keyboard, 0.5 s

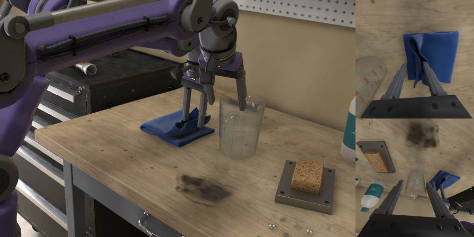R 122 322 898, 22 87 45, -89 0 45, 62. L 63 467 1139, -4 100 2, -75 -5 66, 45. Camera 520, 2 38 93, 100 -4 0

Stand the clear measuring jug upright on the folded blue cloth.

L> d17 r41 k1 e2 l2 z11
